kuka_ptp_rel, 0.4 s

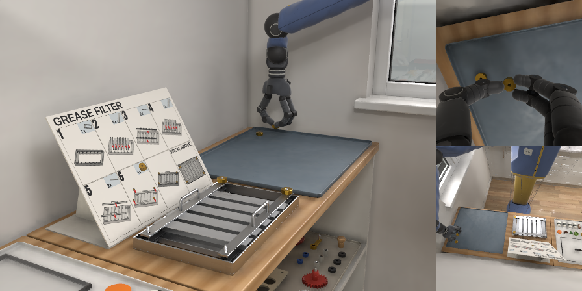R joints 95 49 -123 68 -64 13 -61, 863 -607 55, 0 0 -100, -99 15 0, 15, tips 0 -21 159, 15 17 161, -15 17 160. Torso joints 845. Base. Camera 56 973 488, 54 -80 -28, -83 -56 -1

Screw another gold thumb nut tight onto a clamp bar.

PTP_REL {A1 4.35, A2 -0.48, A3 -1.15, A4 10.61, A5 -0.61, A6 -2.17, A7 -3.22}
GRIP(0.3)
